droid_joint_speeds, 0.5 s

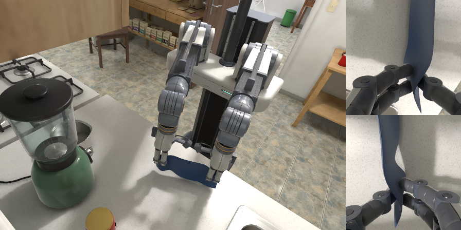R joints -26 93 246 -1 -92 6, 658 118 77, 3 0 -100, 94 33 3, 0, tips 0 -13 146, 12 2 146, -12 3 147. L joints 12 94 140 0 -93 7, 605 286 79, 3 1 -100, -95 -32 -3, 0, tips 0 21 144, 12 5 144, -12 6 143. Torso joints 682. Camera 1057 372 688, -65 -39 -65, -60 79 12

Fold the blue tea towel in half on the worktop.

[0.14, 0.00, -0.127, -0.12, 0.57, 0.00, 1.00, 0.000, 0.000, 0.000, 0.000, 0.000, 0.000, 0.000, 0.000, 0.000, -0.22, -0.01, -0.078, -0.05, 0.60, 0.09, 1.00, 0.000, 0.000, 0.000, 0.000, 0.000, 0.000, 0.000, 0.000, 0.000, 0.000]
